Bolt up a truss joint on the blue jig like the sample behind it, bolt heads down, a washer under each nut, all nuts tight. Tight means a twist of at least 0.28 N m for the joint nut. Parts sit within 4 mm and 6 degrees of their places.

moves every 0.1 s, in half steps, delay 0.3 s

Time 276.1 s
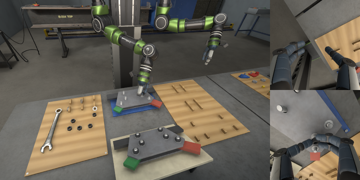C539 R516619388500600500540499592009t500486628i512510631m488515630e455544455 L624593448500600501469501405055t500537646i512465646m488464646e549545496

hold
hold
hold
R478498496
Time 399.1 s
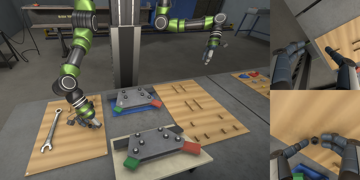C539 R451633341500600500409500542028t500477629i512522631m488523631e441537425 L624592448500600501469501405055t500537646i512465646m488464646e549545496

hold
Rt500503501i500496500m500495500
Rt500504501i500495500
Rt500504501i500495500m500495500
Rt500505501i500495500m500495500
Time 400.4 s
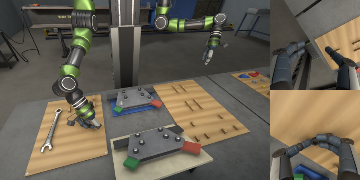C539 R451634341500600500409500542013t500483629i512510631m488516631e441536424 L624592448500600501469501405055t500537646i512465646m488464646e549545496

R499474502i500500499m500498499
R500456503t500502499m500498499
R502436504i500499499m500498499
R514420518
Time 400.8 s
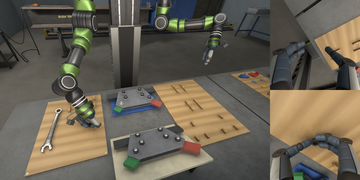C539 R451632341500600500409500542011t500484629i512508630m488515631e441537425 L624592448500600501469501405055t500537646i512465646m488464646e549545496

R531416532
R556438555500498500500
R578462573i500499500
R594484585t500502499m500497499
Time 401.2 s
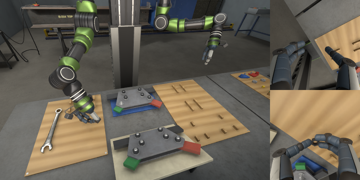C539 R452622342500600500409500542010t500484629i512508630m488515630e441539431 L624592448500600501469501405055t500537646i512465646m488464646e549545496

R602494591500498500500
R604498592500496500500
R601498592t500501500m500498500
R600500594
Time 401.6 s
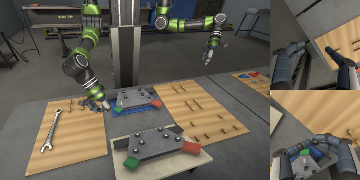C539 R464616353499600500409500542010t500484629i512508630m488515630e444543443 L624592448500600501469501405055t500537646i512465646m488464646e549545496

R593500589501498498500t500502499m500498499
R568500566t500502499
hold
R516500516
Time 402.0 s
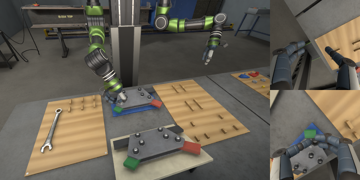C539 R483616369499600500408499540010t500484629i512508630m488515631e445545459 L624592448500600501469501405055t500537646i512465646m488464646e549545496

hold
hold
hold
R497504498
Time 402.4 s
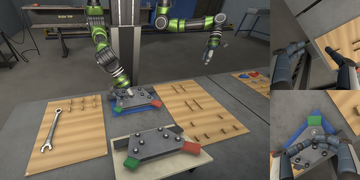C539 R488616374499600500408499540010t500484629i512508630m488515631e445545461 L624592448500600501469501405055t500537646i512465646m488464646e549545496

R493508493
R493512490
R493516490
R494516488
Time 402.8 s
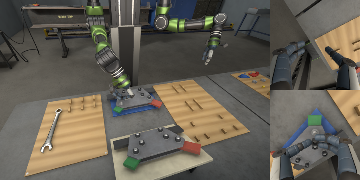C539 R488617373500600500408500540010t500484629i512508630m488515631e445545461 L624592448500600501469501405055t500537646i512465646m488464646e549545496

R494514488
hold
R497504498
hold
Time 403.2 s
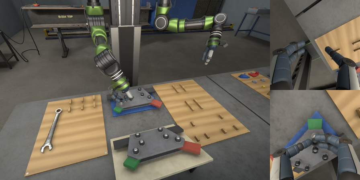C539 R487619371500600500408500540010t500484629i512508630m488515631e445545459 L624592448500600501469501405055t500537646i512465646m488464646e549545496

hold
hold
R498502503
hold
R499504504
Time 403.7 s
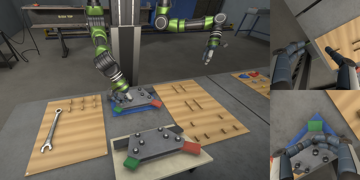C539 R486620371500600500408500540010t500484629i512508630m488515631e445545458 L624592448500600501469501405055t500537646i512465646m488464646e549545496

R499506504
R501506506
R501506506
R500506503
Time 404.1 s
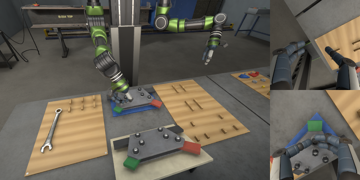C539 R486621371500600500408500540010t500484629i512508630m488515630e445545458 L624592448500600501469501405055t500537646i512465646m488464646e549545496

R499506504
R499506502
R499506502t500502499m500497499
hold
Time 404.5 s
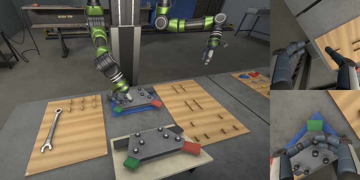C539 R487622371500600500408500540010t500484629i512508630m488515631e445545458 L624592448500600501469501405055t500537646i512465646m488464646e549545496

Rt500503499i500499499
hold
hold
Rt500501500i500499500m500498499
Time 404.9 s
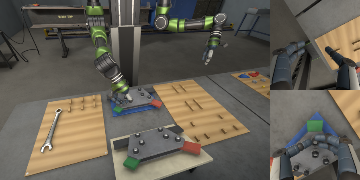C539 R487623371500600500408500540010t500484629i512508630m488515630e445545458 L624592448500600501469501405055t500537646i512465646m488464646e549545496

Rt500499500i500500501m500499500
Rt500498500i500502500m500501500
R499502502t500497500i500503500m500503500
Rt500496500i500504500m500504500
Rt500493500i500512500m500507500
Rt500496500i500512500m500505500
hold
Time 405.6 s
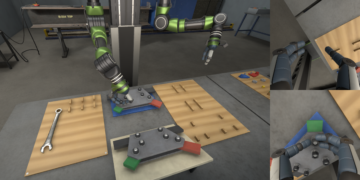C539 R487623371500600500408500540014t500482629i512510630m488517631e445545458 L624592448500600501469501405055t500537646i512465646m488464646e549545496

hold
Rt500499501
R499492502
R499482502
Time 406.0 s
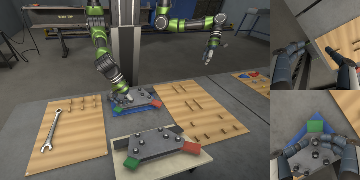C539 R487623371500600500408500540027t500477629i512522630m488522631e445545458 L624592448500600501469501405055t500537646i512465646m488464646e549545496

R498462503
R498438503
R496434502
R496450502
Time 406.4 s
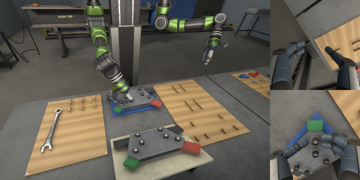C539 R487622371500600500408500540029t500476630i512522630m488522631e445545458 L624592448500600501469501405055t500537646i512465646m488464646e549545496

hold
hold
hold
hold
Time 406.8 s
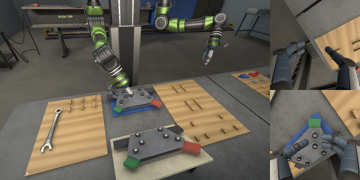C539 R486613371500600500408500540029t500476630i512522630m488522631e445545460 L624592448500600501469501405055t500537646i512465646m488464646e549545496

Ri500500501
Rt500494506i500506506m500506506
Rt500478515i500522515m500522515
Rt500461516i500539516m500539516
Rt500461509i500543509m500543509
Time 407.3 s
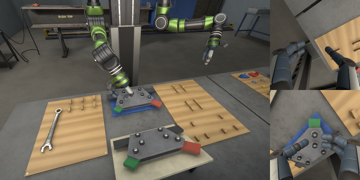C539 R486612371500600500408500540030t500476630i512523631m488523631e445545460 L624592448500600501469501405055t500537646i512465646m488464646e549545496

hold
Rt500486498i500513498m500513498
hold
Rt500496499
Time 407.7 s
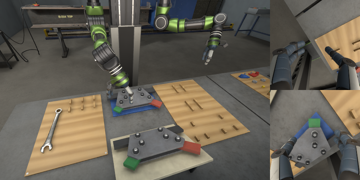C539 R486612371500600500408500540115t500435647i512567648m488567648e445545460 L624592448500600501469501405055t500537646i512465646m488464646e549545496

R499500502500494500500t500504500i500496500m500497500
R501500498500470500500t500512500i500488500m500488500
R504500495500442500500t500512500i500488500
R504500491500420500500t500511499i500489499m500490499
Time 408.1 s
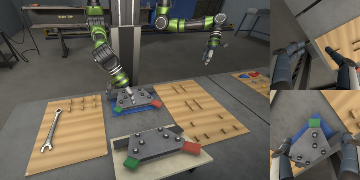C539 R486612371500600500408500540126t500425645i512573647m488573647e445545460 L624592448500600501469501405055t500537646i512465646m488464646e549545496

R506500492500408500500t500511500i500489500m500490500
R507498490500404500500t500512500i500488500m500489500
R506498492501404498500t500512500i500488500m500488500
R506498492501404498500t500512500i500488500m500489500
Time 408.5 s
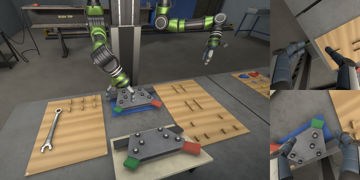C539 R487612370499600500401499510101t500440645i512558647m488559647e446545456 L624592448500600501469501405055t500537646i512465646m488464646e549545496

R506498492501404498500t500512500i500488500m500489500
R506498492500402500500t500512500i500488500m500488500
R506498492500402500500t500512500i500488500m500488500
R507498493497404500500t500512500i500488500m500488500
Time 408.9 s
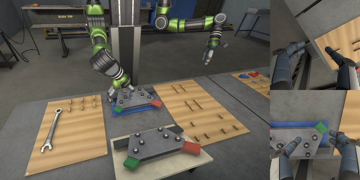C539 R488613369499600499409499458072t500455646i512544647m488545647e449543446 L624592448500600501469501405055t500537646i512465646m488464646e549545496

R507498493493404500500t500512500i500488500m500488500
R506498495483406500500t500505500i500495500m500489500
R506498495477408498500t500505500i500495500m500494500
R505498496471408499500t500504499i500497499m500497499
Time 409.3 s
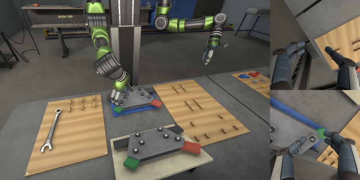C539 R489613367500600497448497414039t500472646i512528647m488529647e453540435 L624592448500600501469501405055t500537646i512465646m488464646e549545496

R506498495472408502500t500514495i500489497m500492497
R505498494475406504500t500501500i500499500m500499500
R506498492480406508500t500497501i500501501
R506500492486406512500
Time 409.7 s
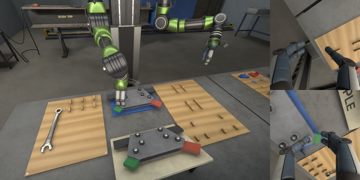C539 R490613366505599486490486401028t500477645i512523646m488523646e455540435 L624592448500600501469501405055t500537646i512465646m488464646e549545496

R506500492494406515500t500497501
R506500492502406518500
R507498490509406521500
R507498490515408523500
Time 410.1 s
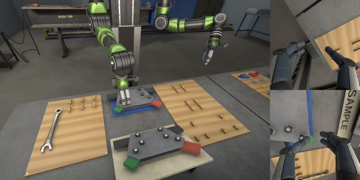C539 R491613364510597479546477414027t500477645i512522646m488522647e457540437 L624592448500600501469501405055t500537646i512465646m488464646e549545496

R507498490520408524500
R507498490519408521500
R507498490516406516500
R506498492510406510500
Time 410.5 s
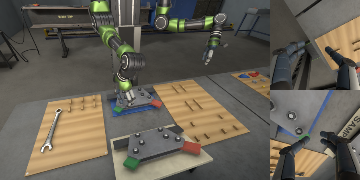C539 R492613362508599488581487443028t500477646i512522646m488522647e460539434 L624592448500600501469501405055t500537646i512465646m488464646e549545496

R505496494505404506500
R503496492502404501500
R503498492500402500500
R504498491500402500500
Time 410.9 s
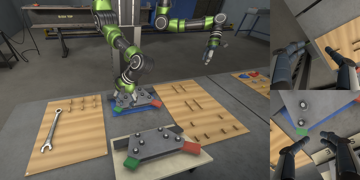C539 R494613361503600499599497489028t500477646i512522647m488522647e465536430 L624593448500600501469501405055t500537646i512465646m488464646e549545496

R504498491500402500500
R504498491497404500500
R504498491498404499500
R503500492498404499500
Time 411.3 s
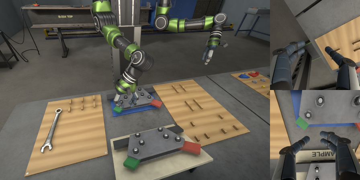C539 R495613359502600502591497542028t500477646i512522647m488522647e463539435 L624592448500600501469501405055t500537646i512465646m488464646e549545496

R504498491498408499500
R502498494498432499500
hold
hold
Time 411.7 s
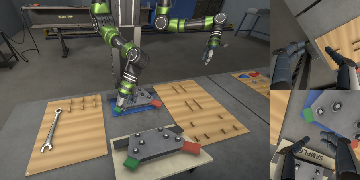C539 R496613358501600503557497582028t500477646i512522647m488522647e459541441 L624592448500600501469501405055t500537646i512465646m488464646e549545496

hold
hold
hold
B500501500
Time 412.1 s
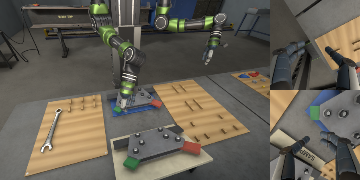C539 R496612357501600503537497593028t500477646i512522647m488522647e457542444 L624592448500600501469501405055t500537646i512465646m488464646e549545496

B496507500
B489519501
B481532501
R507494510 B475542501
B472548501
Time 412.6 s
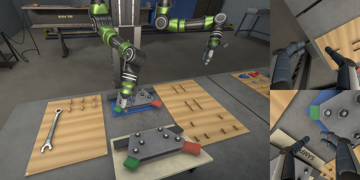C539 R497613358501600503537497593028t500477646i512522647m488522647e459542447 L625592449500600501469501405055t500537646i512465646m488464646e552545499

B471549501
B474545501
R494502495500500500500 B479536501
R491504491 B486524501
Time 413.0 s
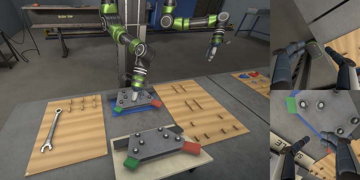C539 R511612372501600503537497593028t500477646i512522647m488522647e471542459 L638592464500600501469501405055t500537646i512465646m488464646e564545511

B493511500
hold
hold
hold
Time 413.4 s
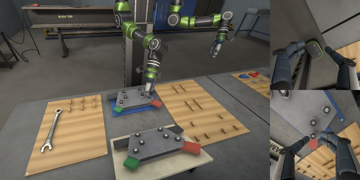C539 R525612386500600502536498593028t500477646i512522647m488522647e484542472 L652593478499600500469500405055t500537646i512465646m488464646e576545525

hold
hold
hold
hold
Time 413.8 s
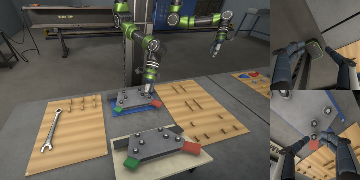C539 R524613385501600503537497593028t500477646i512522647m488522647e484542473 L651592477500600501469501405055t500537646i512465646m488464646e577545525

hold
hold
R500512490
R503522485
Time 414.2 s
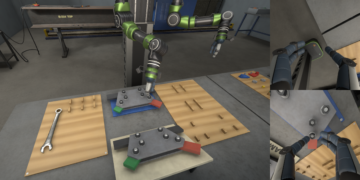C539 R525612386501600502536498593028t500477646i512522646m488522647e484542473 L652593478500600501469501405055t500537646i512465646m488464646e577545525

R504528484
R504528488
R501528496
R500524497
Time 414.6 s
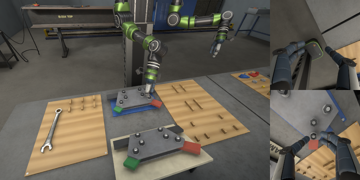C539 R525615384501600502537497593028t500477646i512522647m488522647e486541471 L651592478500600501469501405055t500537646i512465646m488464646e577545525

hold
R497508500
hold
hold
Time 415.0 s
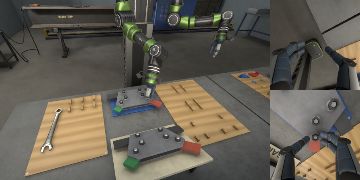C539 R526619383501600502536497593028t500477646i512522647m488522647e487541469 L652592478500600501469501405055t500537646i512465646m488464646e577545525

hold
R499496502501506498500t500504500i500496500m500496500
R500494503501510498500t500505500i500495500m500495500
R500494503501516498500t500505500i500495500m500495500
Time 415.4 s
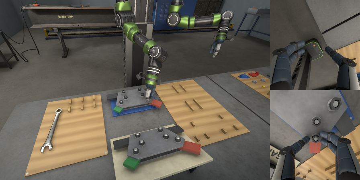C539 R525620383501600502536498593028t500477646i512522646m488522647e487541469 L651592478500600501469501405055t500537646i512465646m488464646e577545525

R500496503500524500500t500505500i500495500m500495500
R498498503500556500500t500505498i500497499m500496499
R498498503500592500500t500518492i500486495m500486495
R498498503500620500500t500528485i500479490m500479490
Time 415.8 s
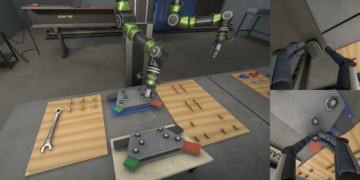C539 R526619383502600503542497591018t500482646i512517647m488517647e487541468 L651592478500600501469501405055t500537646i512465646m488464646e577545525

R499498504500634500500t500527485i500479490m500481491
R499496504499640502500i500481491m500483492
R500496503500642503500t500524487i500482492m500484493
R500496503500644503500
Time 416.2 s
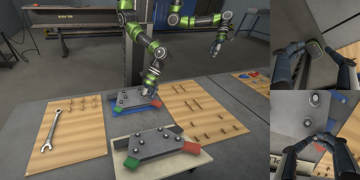C539 R525620383504600502585496553007t500487644i512512645m488511644e493537461 L651592478500600501469501405055t500537646i512465646m488464646e577545525

R500496503502644501500i500483493
R500496503502644501500
R502496501503644500500
R502496501503642500500t500523488m500485493
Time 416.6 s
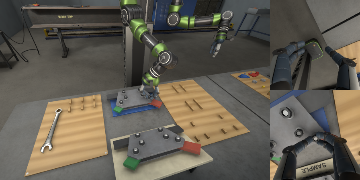C539 R525620384504600498599496488007t500487644i512511645m488511645e498531452 L651592478500600501469501405055t500537646i512465646m488464646e577545525

R500496500503642500500
R500496500503644500500t500522489i500485493
R501496498501644498500m500486494
R501496498501644498500
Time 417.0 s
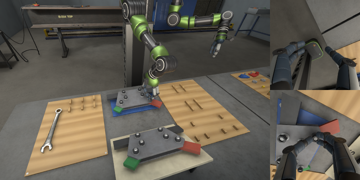C539 R526620384502600496563496422007t500487644i512511645m488511645e500524441 L651592478500600501469501405055t500537646i512465646m488464646e577545525

R501496498501644498500
R500496497500644497500
R500498497500644497500
R498498499500644497500t500521490
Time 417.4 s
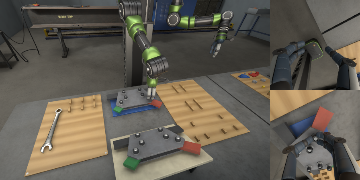C539 R526620384498600496490496401007t500487644i512511645m488511645e495524439 L652592478500600501469501405055t500537646i512465646m488464646e577545525

R498496499500644497500
R498496499498646496500
R498496499498646496500
R497496500498644496500i500486494
